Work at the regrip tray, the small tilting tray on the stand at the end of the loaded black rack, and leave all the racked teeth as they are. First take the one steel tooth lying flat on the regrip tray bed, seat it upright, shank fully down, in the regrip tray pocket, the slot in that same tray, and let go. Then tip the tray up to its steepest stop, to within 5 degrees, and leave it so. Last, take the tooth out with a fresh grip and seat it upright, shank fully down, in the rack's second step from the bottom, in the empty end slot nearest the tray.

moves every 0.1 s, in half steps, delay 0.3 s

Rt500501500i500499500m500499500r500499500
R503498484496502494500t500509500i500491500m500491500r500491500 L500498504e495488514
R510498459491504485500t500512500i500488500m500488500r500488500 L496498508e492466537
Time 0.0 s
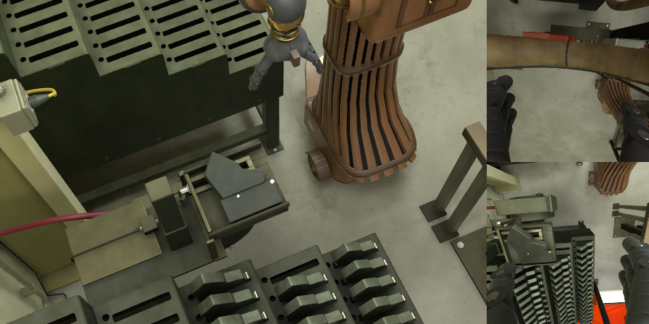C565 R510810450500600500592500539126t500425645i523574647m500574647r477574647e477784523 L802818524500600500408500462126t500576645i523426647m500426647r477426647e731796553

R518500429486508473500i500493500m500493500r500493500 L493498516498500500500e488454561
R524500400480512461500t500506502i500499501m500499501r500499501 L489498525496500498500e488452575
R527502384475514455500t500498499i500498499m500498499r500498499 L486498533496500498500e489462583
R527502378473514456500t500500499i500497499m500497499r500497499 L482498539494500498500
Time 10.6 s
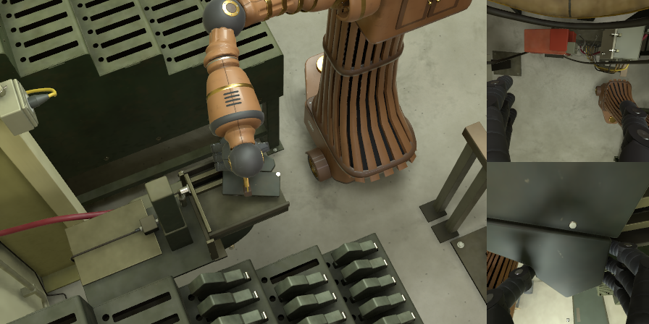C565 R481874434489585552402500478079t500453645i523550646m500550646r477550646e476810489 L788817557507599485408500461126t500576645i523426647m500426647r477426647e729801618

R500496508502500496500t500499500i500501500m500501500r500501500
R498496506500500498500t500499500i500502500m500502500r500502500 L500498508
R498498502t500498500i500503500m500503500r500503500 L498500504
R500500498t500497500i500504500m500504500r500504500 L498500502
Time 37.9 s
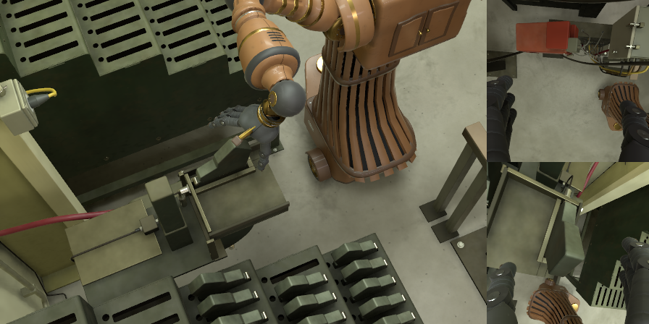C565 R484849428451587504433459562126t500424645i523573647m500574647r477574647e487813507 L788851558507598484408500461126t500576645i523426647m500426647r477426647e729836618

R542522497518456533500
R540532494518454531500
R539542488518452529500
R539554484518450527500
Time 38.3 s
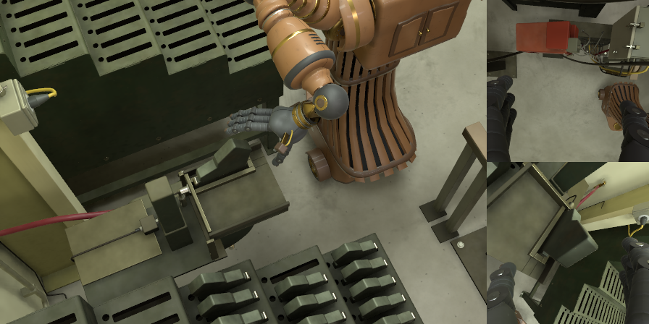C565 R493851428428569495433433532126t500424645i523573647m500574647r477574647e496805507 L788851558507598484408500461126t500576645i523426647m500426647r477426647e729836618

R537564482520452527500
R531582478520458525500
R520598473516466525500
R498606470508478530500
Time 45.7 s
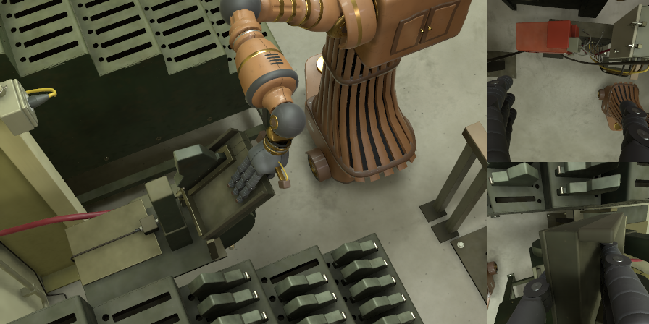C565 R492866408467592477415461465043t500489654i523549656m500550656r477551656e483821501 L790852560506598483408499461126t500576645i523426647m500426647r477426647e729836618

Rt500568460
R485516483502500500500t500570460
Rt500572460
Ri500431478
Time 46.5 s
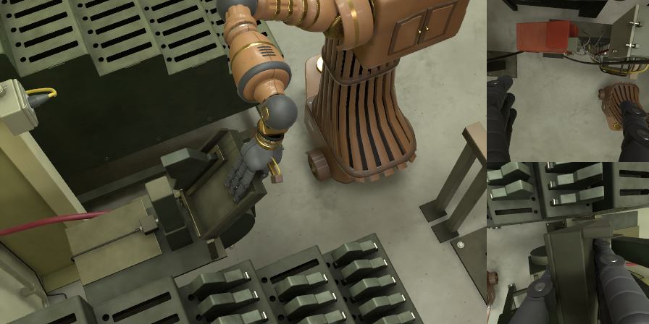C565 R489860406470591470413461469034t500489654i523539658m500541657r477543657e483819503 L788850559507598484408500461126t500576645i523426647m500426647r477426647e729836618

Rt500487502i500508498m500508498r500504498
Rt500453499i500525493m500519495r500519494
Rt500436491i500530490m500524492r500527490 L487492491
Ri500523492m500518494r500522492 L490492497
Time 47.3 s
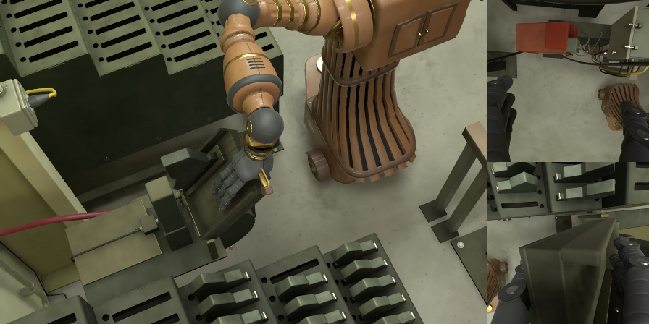C565 R485864403478595479411472464107t500440651i523568649m500564651r477567649e484820500 L787851557507598484408501461126t500576645i523426647m500426647r477426647e729836618

R498474500498512496500
R500448504496524494500
R507418510492538494500 L502500504
R503406514490550497500
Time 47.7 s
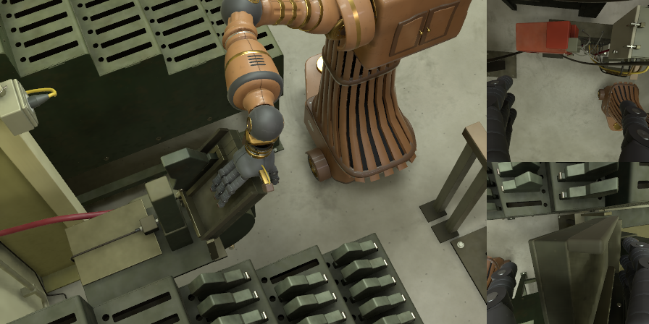C565 R486862405479596480410473465126t500425645i523574647m500573647r477574647e485819500 L789852558507598484408500461126t500576645i523426647m500426647r477426647e729836618

R489418519488556497500
R471438520486558497500
R455456521486558499500
R449466523484558499500
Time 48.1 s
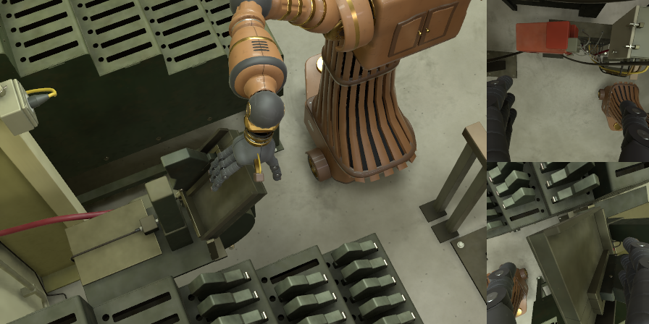C565 R486849406479596480404476487126t500424645i523574646m500574647r477574647e492811500 L788851558507598484408500461126t500576645i523426647m500426647r477426647e729836618

R449474525484558501500
R451482523482558501500
R451492517480558501500
R444502509480556499500
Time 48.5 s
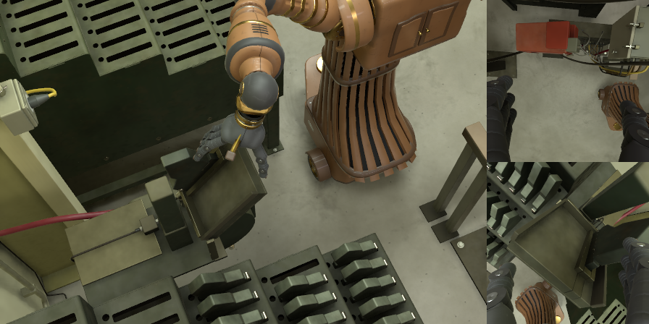C565 R478836411471594481409479537126t500424645i523574646m500574647r477574647e493809503 L788851558507598484408500461126t500576645i523426647m500426647r477426647e729836618

R436508504478556499500
R438512502478552499500
R452510501482540499500
R470506502488526501500
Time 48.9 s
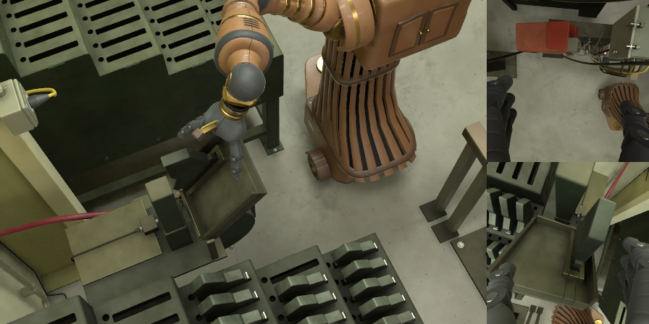C565 R467833415463591482434488574126t500424645i523574646m500574647r477574647e489812505 L788851558507598484408500461126t500576645i523426647m500426647r477426647e729836618

R486502501494512500500
hold
hold
R486530495502500502500
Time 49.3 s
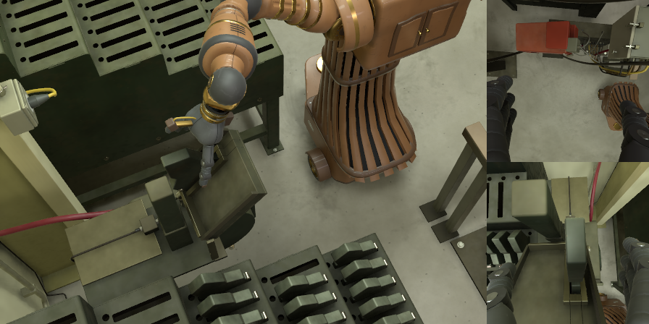C565 R456836415458589482460500592126t500424645i523574646m500574647r477574647e485816505 L788851558507598484408500461126t500576645i523426647m500426647r477426647e729836618

R473558490
R471560488502502502500
R477544491
R490522497
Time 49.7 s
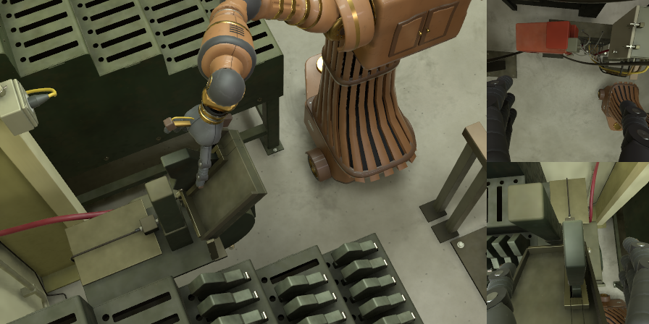C565 R454838414458589482461500592126t500424645i523574646m500574647r477574647e484818504 L788851558507598484408500461126t500576645i523426647m500426647r477426647e729836618

hold
hold
hold
Rt500501501i500499500
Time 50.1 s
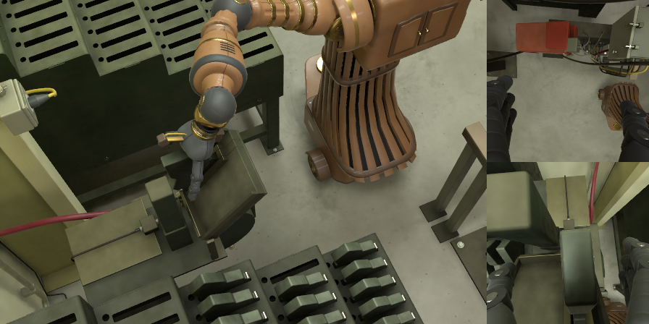C565 R450848412457589484462499593126t500424645i523574646m500574647r477574647e479824503 L788851558507598484408500461126t500576645i523426647m500426647r477426647e729836618

Rt500517507i500492504m500492504r500493503
Rt500551511i500470510m500473509r500470510
Rt500582502i500449510m500451510r500447509
Rt500599479i500449506m500451506r500448506
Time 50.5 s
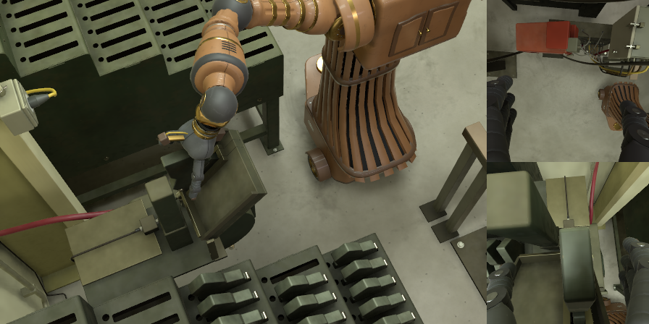C565 R450848413457589484462499593126t500424645i523574646m500574647r477574647e479824503 L788851558507598484408500461126t500576645i523426647m500426647r477426647e729836618

Ri500466501m500459500r500467501
R498500502t500549475m500476498r500483499
Rt500551473i500481499m500475497
Rt500553470i500478498m500472497r500479498
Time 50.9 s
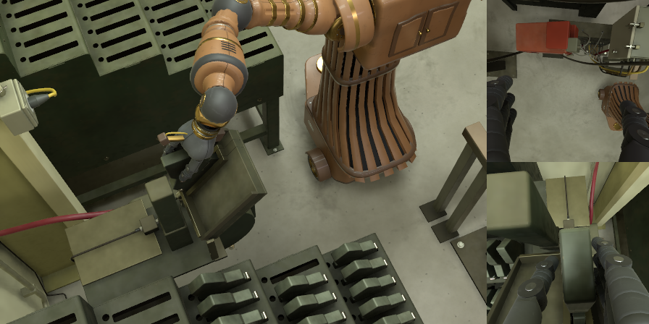C565 R450848412457589483462499593025t500490654i523532658m500533657r477531657e479824503 L788851558507598484408500461126t500576645i523426647m500426647r477426647e729836618

R496500504t500557465i500475498m500470496r500476498
R494492504t500560461i500472497m500466495r500473497
R492482504t500562458i500470496m500463494r500471496
R484468501504502506500t500562459i500468495m500465495r500469496
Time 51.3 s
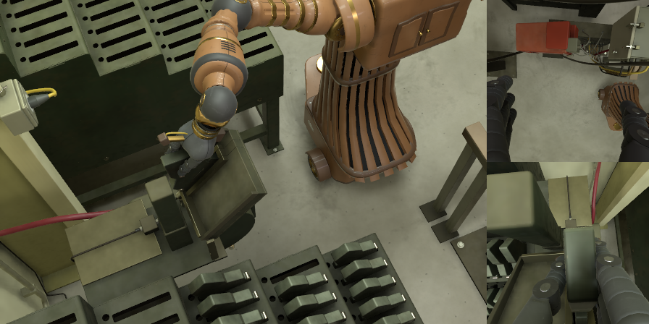C565 R450848412458589482462500592022t500493653i523535658m500533658r477533658e479825503 L788851558507598484408500461126t500576645i523426647m500426647r477426647e729836618

R476452499502502508500t500563456i500465494m500462494r500466495
R474436500499502512500i500461493m500455490r500463494
R474422502495502518500t500564455i500459492m500452489r500461493
R476414505494502526500t500564454i500456490m500450487r500459492
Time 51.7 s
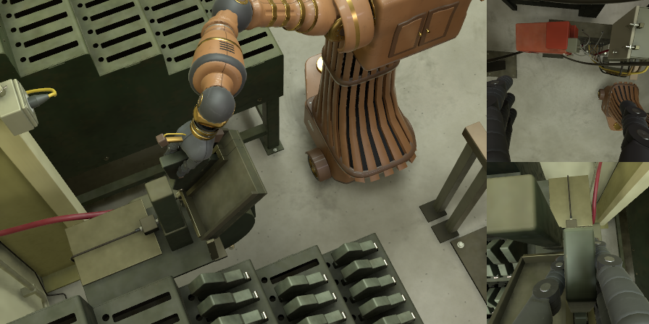C565 R449847411458589482461500592022t500493653i523533658m500533658r477532658e480824503 L788851557507598484408500461126t500576645i523426647m500426647r477426647e729836618

R482406507494502528500t500565452i500454489m500448486r500457491
R491398513492502533500t500565453i500451488m500446484r500455490
R503390524488500533500t500566450i500449486m500444483r500452488
R531380550488494531500i500447485m500442481r500450487
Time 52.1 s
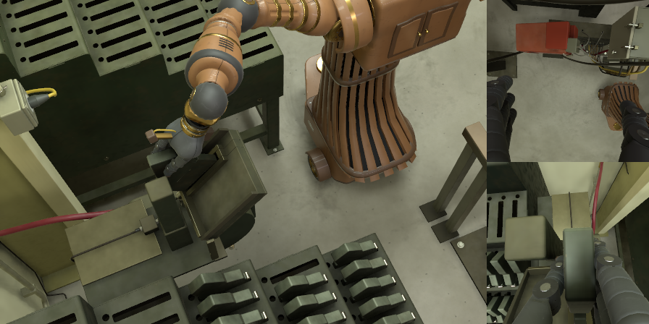C565 R444840409454586480461501592021t500493654i523533658m500532658r477532658e484819501 L787851557507598484408501461126t500576645i523426647m500426647r477426647e729835618

R559378575488486529500t500567449i500445483m500439479r500448485
R573382586488482529500t500567449i500443482m500441481r500446484
R579390585486480533500t500568447i500442481m500437477r500444482
R588410567478476535500t500567449m500440479
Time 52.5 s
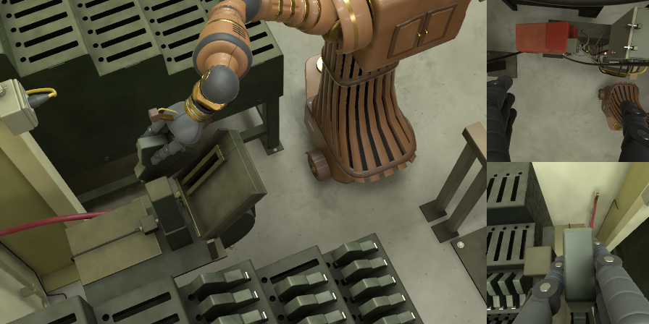C565 R441821411435571472460500592021t500493654i523532658m500531658r477531658e485815507 L787850556507599485408501461126t500576645i523426647m500426647r477426647e729836618

R595428548472474536500t500568446m500437476
R604454530468470536500t500567448m500439479
R609474519466468538500t500568447m500437476
R613494507464464536500m500439479r500444481
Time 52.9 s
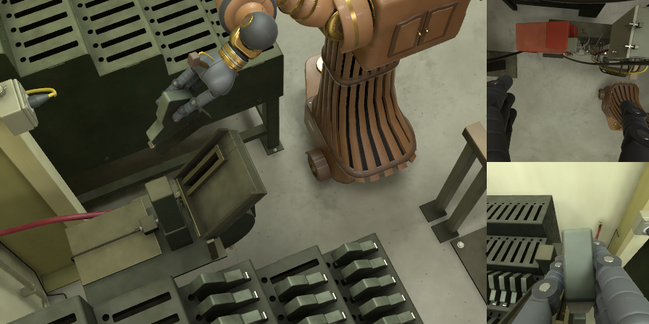C565 R454803424427553456448500586020t500492654i523531658m500531658r477530658e480814526 L787851558507598484408501461126t500576645i523426647m500426647r477426647e729836618

R610508499462464534500t500569446m500437476
R596516492468468526500t500568448m500440479
R574514490475476520500t500569446m500437476r500444481
R562512490479482517500t500568448m500440479
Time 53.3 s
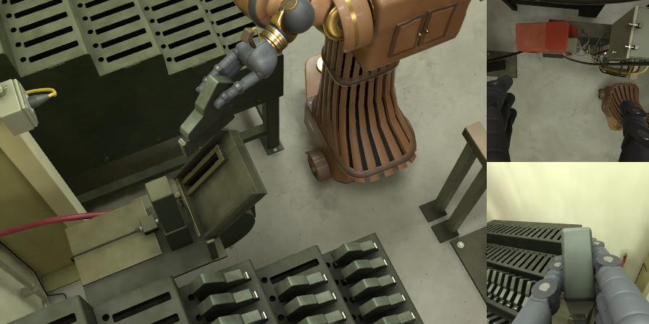C565 R476797428431522431430503571020t500492654i523530658m500530658r477530658e472824533 L787851557507598484408501461126t500576645i523426647m500426647r477426647e729836618

R558510493481484515500t500568447m500437476
R554508495483486513500m500440479
R548504497485488511500t500569446m500438476
R546504495487490509500t500568448m500440479e519590411
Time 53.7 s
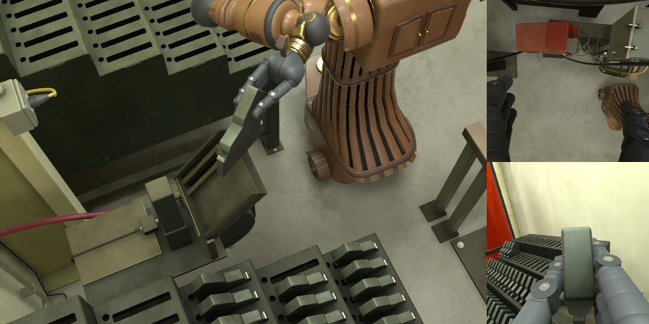C565 R496804425447497415415504553020t500492654i523530658m500530658r477530658e464844519 L787851557507599484408501461126t500576645i523426647m500426647r477426647e729836618

R550508491487490509500t500569447m500438476e517556443
R558514491485490509500t500568447m500440479e516542459
R556514493486490507500t500569446m500438476e530568438
R548510495488492505500t500568448m500440479e547590421
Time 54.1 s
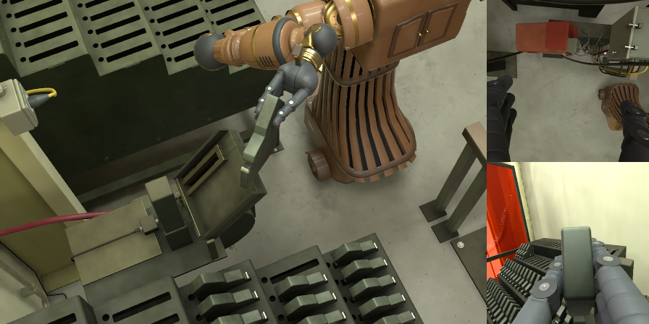C565 R505810422456489411410503544020t500491654i523530658m500530658r477529658e465863500 L788851557507598484408500461126t500576645i523426647m500426647r477426647e729836618

R542510493t500569447m500438476e555592423
R540518492492498502500t500568448m500440479e568590428
R542524491492498500500t500569446m500438476e574590437
R542528491494498500500t500568448m500440479e579588447
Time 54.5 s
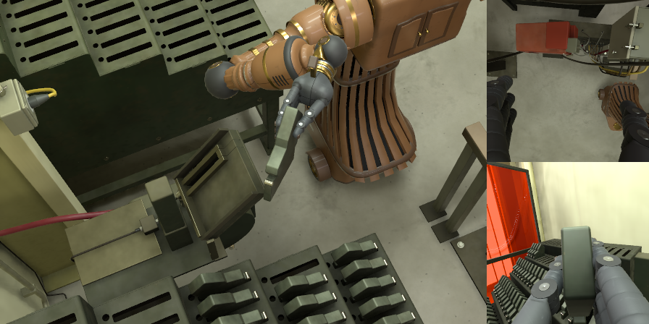C565 R515817419462485409407504538020t500491654i523530658m500530658r477529658e472878486 L788851557507598484408500461126t500576645i523426647m500426647r477426647e729836618

R540530492496500500500t500569446m500438476e582584459
R533544488500504498500t500568448m500440479e594586468
R529556484506508494500t500569446m500438476e605590476
R523562483510512493500t500568448m500440479
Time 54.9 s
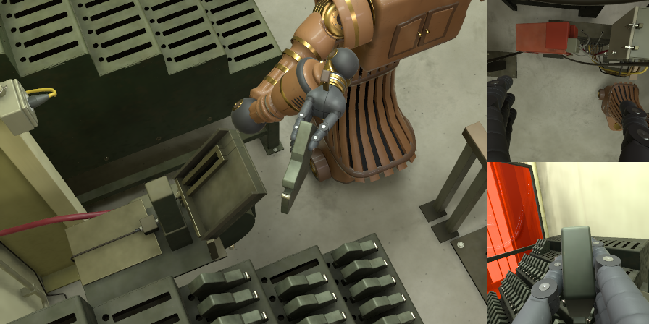C565 R523826415464487408407506536020t500491654i523530658m500530658r477529658e489898471 L788851557507598484408501461126t500576645i523426647m500426647r477426647e729836618

R515554487508512496500t500569446m500438476
R510536495504512498500t500568448m500440479
R504508506t500569446m500438476
Rt500568448m500440479
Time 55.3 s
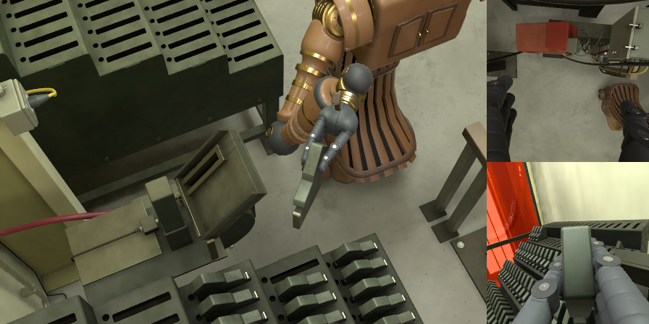C565 R529841409458499409409509541020t500491654i523530658m500530658r477529658e512916465 L788851557507598484408501461126t500576645i523426647m500426647r477426647e729836618

R501478512492500504500t500569446m500438476
Rt500568448m500440479
Rt500569446m500438476
R504484508t500568448m500440479
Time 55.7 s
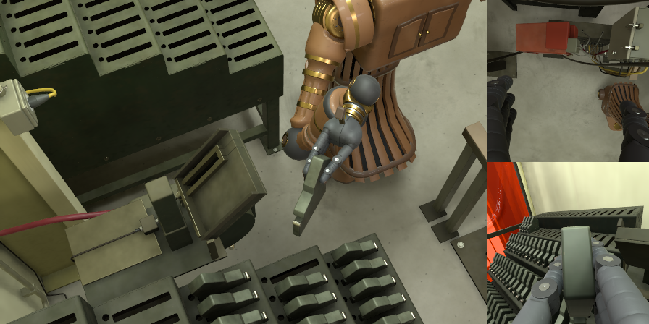C565 R530849407454505412412509547020t500491654i523530658m500530658r477529658e521923465 L788851557507599484408501461126t500576645i523426647m500426647r477426647e729836618

R502498502494504506500t500569446m500438476
R500520494498508504500t500568448m500440479
R497550484502514504500t500569446m500438476
R495574478504522504500t500568448m500440479
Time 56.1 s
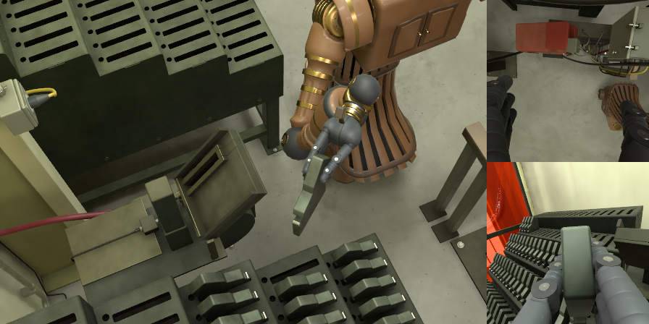C565 R530849408454505412412509547020t500491654i523530658m500530658r477529658e521923465 L788851557507599484408500461126t500576645i523426647m500426647r477426647e729836618

R495586476504526504500t500569447m500438476
R497588480504528504500m500440479
R497586486504530504500t500569446m500438476
R499586488504532504500t500568448m500440479
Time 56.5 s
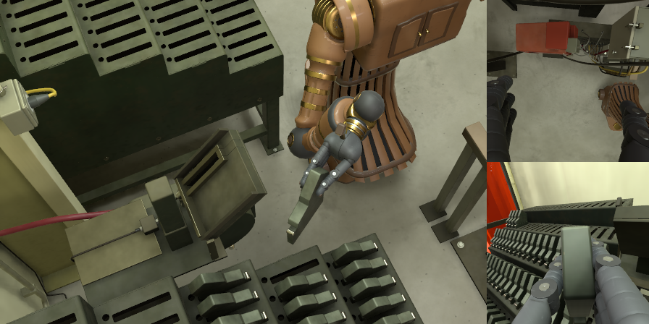C565 R528862403444510418418507557020t500491654i523530658m500530658r477529658e527932471 L788851557507598484408501461126t500576645i523426647m500426647r477426647e729836618

R503584488502532504500t500569447m500438476
R507586488500532504500t500568448m500440479
R511588487500532504500t500569447m500438476
R513586485500530506500m500440479
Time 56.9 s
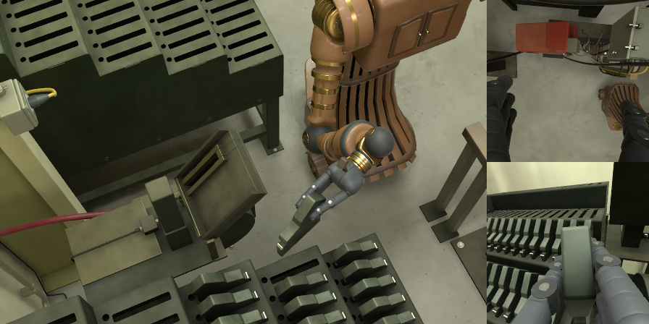C565 R526886398427517433433503574020t500491654i523530658m500530658r477529658e538943480 L788851557507598484408501461126t500576645i523426647m500426647r477426647e729836618

R511584479500524508500t500569446m500438476
R506580472499518510500t500569448m500440479
R498558470497512510500t500569447m500438476
R492528474497504510500t500568448m500440479
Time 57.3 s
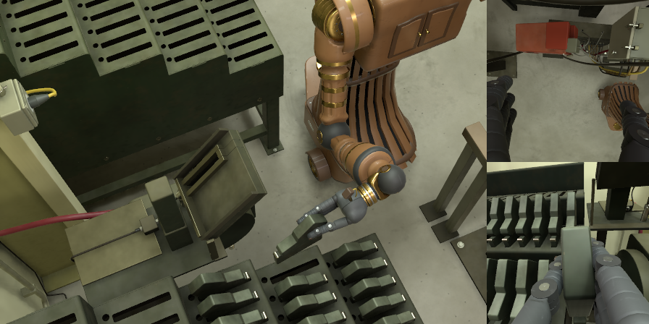C565 R528910393414520453452500588020t500491654i523530658m500530658r477529658e549947485 L788851557507598484408501461126t500576645i523426647m500426647r477426647e729836618

R493498486497500510500t500569446m500438476
Rt500569448m500440479
Rt500569446m500438476
Rt500569448m500440479
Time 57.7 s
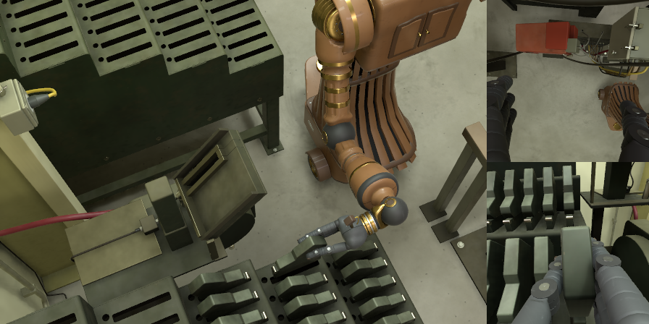C565 R527927385409517461460499592020t500491654i523530658m500529658r477529658e551947484 L788851557507599484408501461126t500576645i523426647m500426647r477426647e729836618

Rt500569447m500438476
Rt500569448m500440479
R502486508t500569446m500438476
R507500510497500510500t500569448m500441479
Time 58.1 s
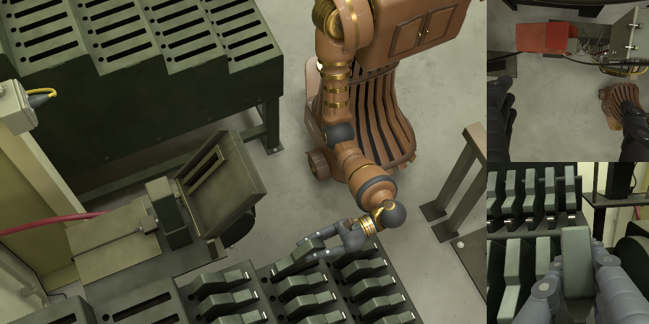C565 R527927385409516461460499592020t500491654i523530658m500529658r477529658e551946484 L788851557507598484408501461126t500576645i523426647m500426647r477426647e729836618

R509506511497500512500t500569447
R507498510t500569448m500438476
Rt500569446m500440479
Rt500569447m500438476
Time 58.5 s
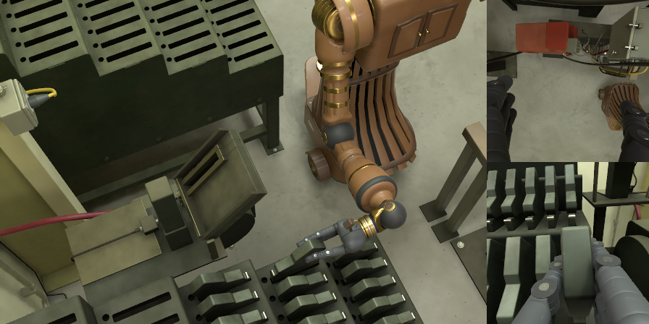C565 R527929385409515461460499592020t500491654i523530658m500529658r477529658e551947484 L788851557507599484408501461126t500576645i523426647m500426647r477426647e729836618

Rt500569446m500441479
Rt500569448
Rt500569446m500438476
Rt500569448m500440479
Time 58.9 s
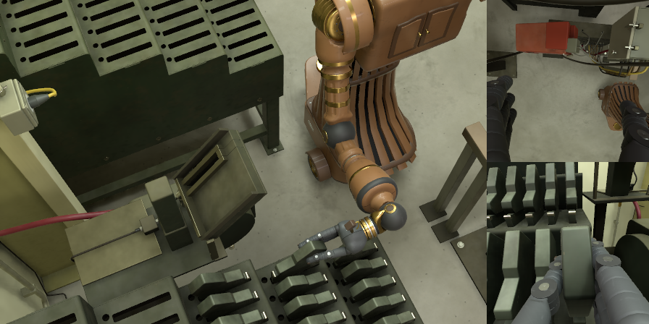C565 R527931385409514461460499592020t500491654i523530658m500529658r477529658e552948485 L788851557507599484408501461126t500576645i523426647m500426647r477426647e729836618

Rt500569446m500438476
R500482508t500569448m500441479
R498486506t500569446
R500490506t500569448m500438476
R502492508t500569446m500440479
R503492510t500569448m500438476
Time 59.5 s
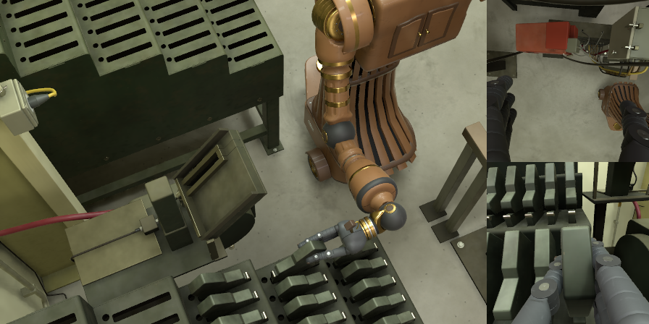C565 R527931385409514461460499592020t500491654i523530658m500529658r477529658e551948485 L788851557507599484408501461126t500576645i523426647m500426647r477426647e729836618

R503492510t500569446m500441479
R502492508t500569448
R502492508t500569446m500438476
R500492508t500569448m500440479
